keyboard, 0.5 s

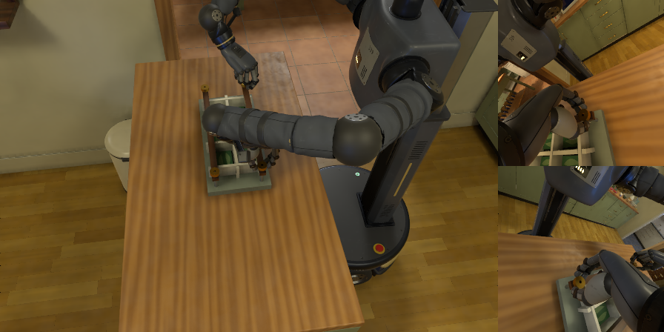R -13 839 983, 0 100 0, 83 0 -55, 20, tips 16 28 125, 24 62 126, 6 64 126, -10 41 66, -22 39 60. L 32 838 654, 0 100 0, -91 0 -41, 21, tips 14 -29 124, 24 -65 126, 7 -65 125, -10 -40 66, -21 -39 60. Base. Camera 930, 0 79 61, 100 0 0

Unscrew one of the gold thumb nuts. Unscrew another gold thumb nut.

R> w1 q60 x17 thumb 0 7 -3 index 0 -5 -1 middle 0 -5 -2 ring 0 0 -4 little 2 0 -5 L> d1 q60 x17 thumb 2 -8 -2 index 0 4 -1 middle -1 4 -2 ring 0 0 -4 little 1 -1 -4
